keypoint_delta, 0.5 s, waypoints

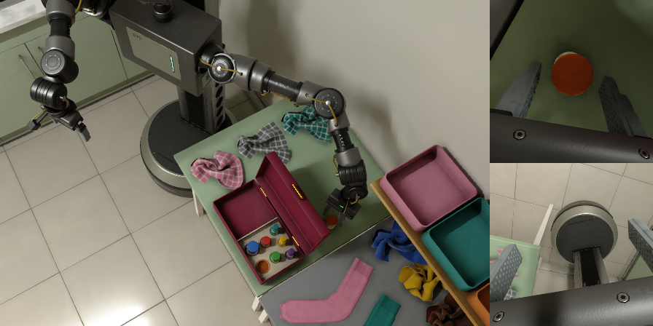R -497 1348 704, 0 100 0, -86 0 51, 110. L 387 1690 527, -19 95 -25, -79 0 61, 61. Base. Camera 1753, 3 91 40, 100 -3 0

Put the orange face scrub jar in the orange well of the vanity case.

R500500500 L495519495505501497497500503 B500500500
